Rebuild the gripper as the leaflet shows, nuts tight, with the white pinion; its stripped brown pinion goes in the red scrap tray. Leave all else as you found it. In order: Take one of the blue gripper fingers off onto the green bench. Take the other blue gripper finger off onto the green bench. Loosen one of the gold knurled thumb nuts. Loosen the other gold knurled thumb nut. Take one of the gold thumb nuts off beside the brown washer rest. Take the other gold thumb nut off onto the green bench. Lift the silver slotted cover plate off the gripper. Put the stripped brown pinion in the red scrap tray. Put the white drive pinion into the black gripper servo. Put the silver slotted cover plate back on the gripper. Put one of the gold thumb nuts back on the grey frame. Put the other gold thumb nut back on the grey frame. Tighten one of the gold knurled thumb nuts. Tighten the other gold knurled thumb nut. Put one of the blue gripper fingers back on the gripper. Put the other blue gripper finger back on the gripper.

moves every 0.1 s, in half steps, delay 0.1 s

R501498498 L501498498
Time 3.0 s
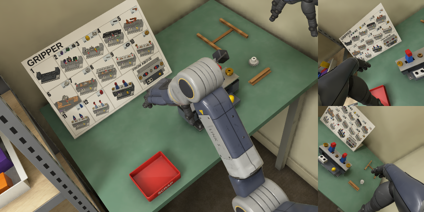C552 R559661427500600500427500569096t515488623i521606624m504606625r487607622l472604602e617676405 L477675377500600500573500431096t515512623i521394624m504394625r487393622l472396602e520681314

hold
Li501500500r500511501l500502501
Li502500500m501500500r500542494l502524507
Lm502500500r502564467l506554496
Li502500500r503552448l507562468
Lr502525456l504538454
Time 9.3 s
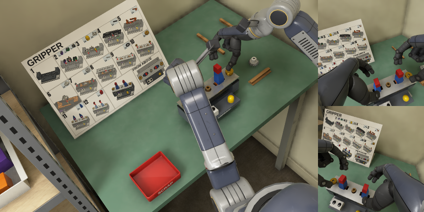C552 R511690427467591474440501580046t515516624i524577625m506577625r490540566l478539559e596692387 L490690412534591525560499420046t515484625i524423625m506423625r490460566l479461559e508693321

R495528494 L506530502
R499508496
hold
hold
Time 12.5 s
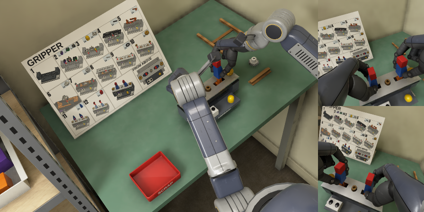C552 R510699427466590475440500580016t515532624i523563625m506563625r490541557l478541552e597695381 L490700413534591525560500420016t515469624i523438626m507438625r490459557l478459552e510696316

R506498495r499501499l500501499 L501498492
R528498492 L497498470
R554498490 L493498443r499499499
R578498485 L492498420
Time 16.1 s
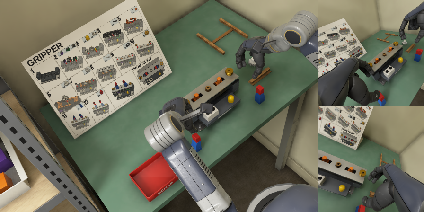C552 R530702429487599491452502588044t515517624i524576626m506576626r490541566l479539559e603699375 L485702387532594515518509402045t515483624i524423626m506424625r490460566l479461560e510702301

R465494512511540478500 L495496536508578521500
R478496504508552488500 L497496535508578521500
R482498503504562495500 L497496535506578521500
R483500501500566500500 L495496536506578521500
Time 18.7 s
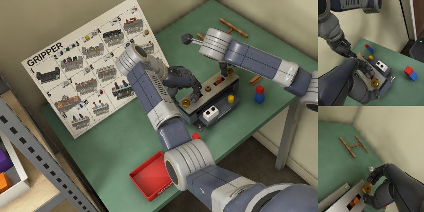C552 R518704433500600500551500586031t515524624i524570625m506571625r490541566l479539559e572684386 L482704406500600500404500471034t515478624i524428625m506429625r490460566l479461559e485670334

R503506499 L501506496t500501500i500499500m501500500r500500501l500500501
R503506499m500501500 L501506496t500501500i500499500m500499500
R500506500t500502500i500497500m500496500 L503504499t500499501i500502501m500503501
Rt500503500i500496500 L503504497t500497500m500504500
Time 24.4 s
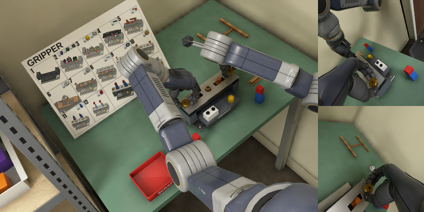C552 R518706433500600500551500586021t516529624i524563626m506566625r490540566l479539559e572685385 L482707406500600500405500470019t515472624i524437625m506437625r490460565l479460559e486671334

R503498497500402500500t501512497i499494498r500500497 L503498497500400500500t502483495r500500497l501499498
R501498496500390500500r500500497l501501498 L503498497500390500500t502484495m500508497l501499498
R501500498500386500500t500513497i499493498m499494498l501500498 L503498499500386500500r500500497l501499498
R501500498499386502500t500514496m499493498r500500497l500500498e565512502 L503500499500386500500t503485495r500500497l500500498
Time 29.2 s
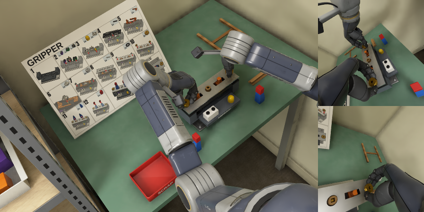C552 R518706433500600500498500600018t516531624i524563625m506564625r490541557l479540552e583690385 L482706406500600500434500425018t515470624i524438626m506436625r491460557l479461553e490682326

R501498498500386500500 L501498498500386500500
R501500498499384502500e555500513 L501498498500384500500t503484495r500498499l500499499
R501500498499384502500 L501498498498384499500
R501500498499384502500 L501498498497384501500
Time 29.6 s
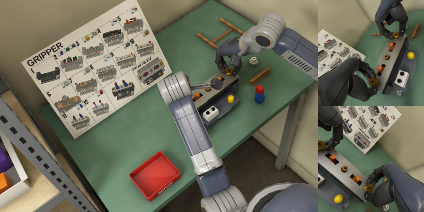C552 R518706433501600500422501562018t516531624i524563625m506564625r490542556l478541551e597693385 L482706406501600500516500401018t515470624i525437626m506436625r490458556l478459552e502694316

R501500498499384502500 L501498498499384502500
R501500498499386502500 L501498498499386502500
R499500497500386500500 L499498497497386501500
R499500497500384500500 L499498497498384499500
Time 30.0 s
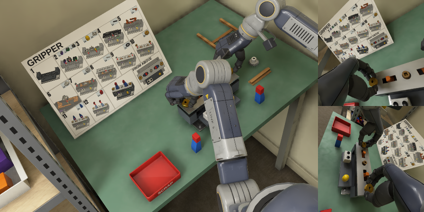C552 R518706433501600500402501479018t516530624i524563625m506564625r490542556l478541551e599685396 L482706406501600501586500450018t516470624i525437626m506437625r490457556l478459551e510693321

R499500497498384499500 L499498497498384499500
R497498497498402499500t500510497i499496499m500496498 L499498496499402502500t501490497i498506498m500504498
R497498495499446502500t500502500i500499500m500499500 L499498496499446502500t500498500i500501500m500501500
Rt499499500i500501500m500501500 Lt500501500i500498500m500498500
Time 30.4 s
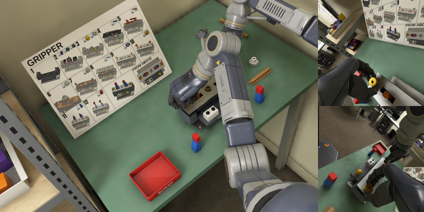C552 R518706434500600500444500417018t517530624i524563625m506563625r490542556l478541551e586667407 L482706406500600501597500524018t516471624i524437626m506437625r490457556l478459551e516680336

R499498496t499498500i500502500m500503500 Lt500502500i500497500m500497500
R499500496501520498500t499497500i500504500m500504500 L501498496501520498500t500502500i500496500m500496500
R499500497501566498500t499497500i500504500m500505500 L501500498501566498500t500504500i500493500m500495500r500501501l500501501
R501500498501602498500t499497500 L499500497500602500500t499503500i500495500r500503503l500501504
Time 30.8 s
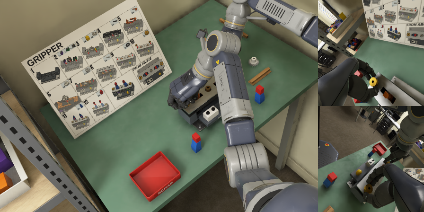C552 R518706433500600500436500423025t516526625i524566625m506567625r490542556l478541551e586667407 L482706406501600500599499514025t516474624i525434626m506433625r490457556l478459551e516680337

R503498497500614500500i500502500r500499501l500500501e566578450 L501498496502614501500m500497500r500502506l500501503
R501496496502614501500i500502500m500501500r500499502l501498503 L501498496502616501500i499500500r500501504l501501506
R499498496500614500500r500499506l500498505 L499498497502616501500r500500503l501501504
R497500497500616500500r500499505 L498500499502614501500r500500502l501501504
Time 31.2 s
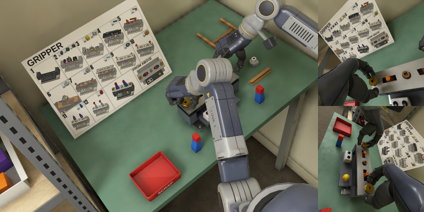C552 R518706433501600500400501499030t516524624i524569625m506570625r490541558l479540553e599684396 L483706406500600500574499433031t515476624i524429626m506430625r490460561l478461557e511693321

R497500497500616500500i500501500l500500502 L498500499502614501500r500500502
R499498497500614500500r500500502l501500502 L499498497500616500500r500500502
R501498498501614498500r500500502 L499498497501616498500r500500502
R499500497501616498500 L500498500501616498500r500500502
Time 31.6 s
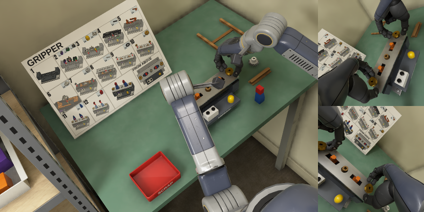C552 R518706433499600499436500577031t516523624i524570625m506570625r490540563l479539557e598693385 L482706406499600499495499400031t515476624i524430626m506430625r490460564l479461559e503694317

R499502497501616498500r500500502l500500502e430480509 L500498500501616498500r500500502
R501500498501614496500t499505500i500496500m500495500r500500502l500500502 L499498497501612498500t500495500i500506500m500504500
R501498498501608496500 L501496498501606498500
R499498496501594498500t500505500 L501494498501596498500t500495500i500506499m500504500
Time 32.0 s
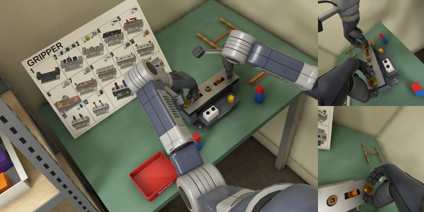C552 R518706433499600500518500598027t515526625i524568625m506568625r490540565l479539559e584690386 L482707406499600500421499439027t515474624i524433626m506432625r490460566l479461559e491683326

R501496496501558498500t500505500i500496500m500495500 L501496496501558498500t500496500i500507499m500504500
Rt500505500 Lt500496500i500501500m500504500
Rt500500499i500496501m500500499 L503496497500502500500t499501500m500504500
Rt500500499i499496500m500501499 Lt500495498i499502499m500501499
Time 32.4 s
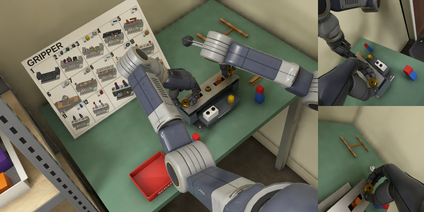C552 R518706433499600501551500586021t515529625i524564625m506565626r490540566l479539560e573685386 L482706406500600500404500471021t515472625i524436626m506435625r490460566l479461559e486671334

R501500496t500506499i499499500m500496499 Lt501489497i499506498m500503498r500500498l500499498
Rt501513497i499497498m500493498r500500498l500501498 Lt501486496i499506498m500504498r500500497l501500497
Rt501515496i499495498m500492498r500500497l501500497 Ll501500497
Rl501500497 Li499506498m500505498r500500497l501499497
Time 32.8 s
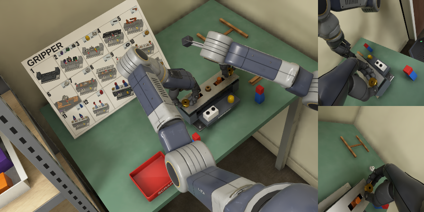C552 R518706433500600500551500586019t515530624i524564625m506565625r490540565l479539558e573685386 L482706406500600500404500471019t516470624i524437625m506435625r490460564l479461557e486671334

Rr500500497l501501497 Lr500500497l501500498
Rt501512497r500500497l501500498 Lm500506498l500500498
Ri499494498m499492497l500500498 L503496499r500500497l500500498
Rr500500497l500500498 Lt501487496i499507498l500500498
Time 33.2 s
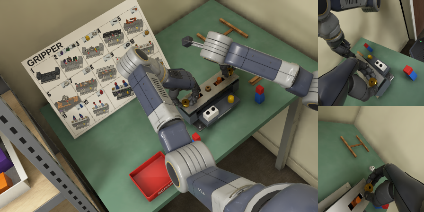C552 R518706433500600500551500586018t515531624i524564625m506565626r491540561l480540555e573685386 L482706406500600500404500470018t516470624i524437625m506436625r490460561l479461554e486671334

Rt501513497m500491497l500500498 Lr500499497l500499498
R503498499500478500500t501516496i499493498m500490497r499501497l500501498 L503496499500478500500t501486496l500499498
R503498499500440500500t501517495i498492498m500490496l500501498e549522505 L503498499500440500500
R503500499500412500500t500515495i499493498m500491496 L503498499500410500500t501485495i499507498m500507497r499499499l500499499
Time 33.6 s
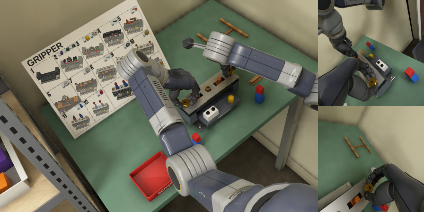C552 R518706433500600500539500592018t516531625i524564625m506564626r490541558l479540553e575685386 L482706406500600500409500458018t516470624i524437625m506436625r490459557l479460552e486673333

R503500499500396500500t500517495r500501499l500501499 L503498499500396500500t501484495i499508498
R501500498500388500500i499492498 L502498501500388500500l500499499
R501500498500386500500r500501499l500501499e570514497 L502498501500384500500r500499499
R501500498500384500500m499491497r500501499 L501498498500384500500
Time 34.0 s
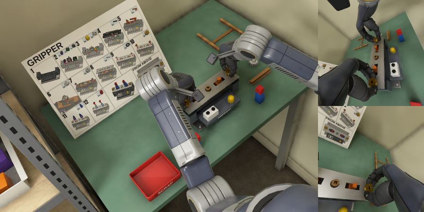C552 R518706433501600500460500592018t516531625i524563625m506564625r490542557l478541551e591692385 L482706406500600500468500405018t515470624i524438625m507436625r490459557l478458551e495689321

R501500498499384502500 L501498498500386500500
R501500498499386502500 L501498498500386500500
R499500497500386500500 L501498498498384499500
R499500497500384500500 L499498497497384501500
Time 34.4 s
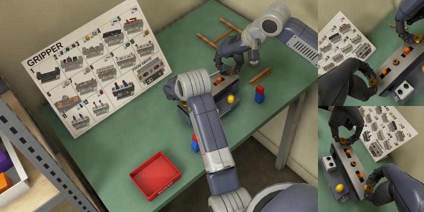C552 R518706433501600500404501527017t516530625i524563625m505563625r490542556l478542551e601690389 L483706406501600501553500415018t515469624i524438625m507435625r490458556l478458551e506695316

R499500497500384500500 L499498497497384501500
R499500497498384499500 L499498497498384499500
R499500497498384499500t499518494i499494498r500501500 L499498497498384499500
R497500495500394500500t499513496i499495498m500495498 L499498496500396500500t502489497i498505498m499506498r500499500
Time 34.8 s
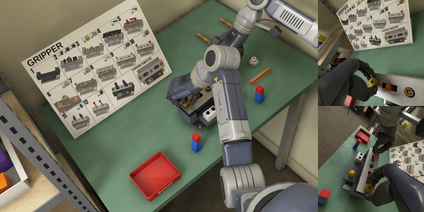C552 R518706434500600500418500443017t516530625i524563625m505562625r490542556l478542551e595677403 L482706406501600501599499488018t515469624i525438625m507435625r490458556l478458551e513688328

R497498495500436500500t499504499i500498499m500498499r499500500 L500498494499438502500t500497499i500502499m500502499r500499500
R498498493498476499500t499499500i500501500m500501500r500499500 L500498494500478500500t500501500i500499500m500499500r500501500
R498498493501496498500t499497500i500502500m500502500 Lt499502500i500498500m501497500r500501500
R500498494501512498500t499497500i500503500m500504500 L499498496500514500500t499503500i500497500m500496500
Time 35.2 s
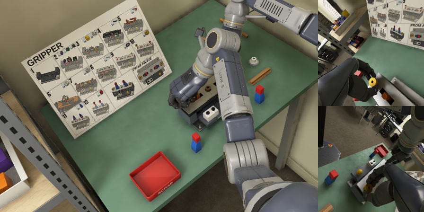C552 R518706434499600500447499415020t517528625i524564625m505563625r490542556l478542551e585665408 L482706406500600501596500528021t516471624i525436625m506434625r490458556l478458551e516678338

R502500494501554498500t499495500i500504500m500505500 L499500497500558500500t499504500i500495500m500495500
R501500496501596498500t499495499i500504500m500505500r500499502l500499501e571572468 L499500497500598500500t499505500i500494500m500497500r500502503l500501501
R501498496500614500500t499496499m501504500r500499506l501498505 L501498496500614500500t500503500i499496500r500501506l500502505
R500498494500616500500t499499499i500502500r500499505l500498504 L501496496500616500500r500501505l500502504
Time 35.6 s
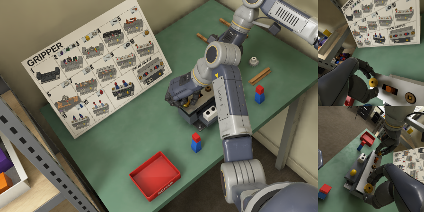C552 R518706434501600500412501452030t516523625i524569625m505569625r490541557l478541551e594675404 L482706406500600500597500476031t515476624i525430625m507430625r490460558l478459551e514686330

R499498496500614500500l501498504 L499498497502616501500l501501506
R499498497500614500500t499501500r500500502l500499505 L499500497503616499500r500500502
R498498499500616500500r500500502 L499500497503614499500r500500502l501500504
R497498497500614500500 L498498499503614499500r500500502l500500502
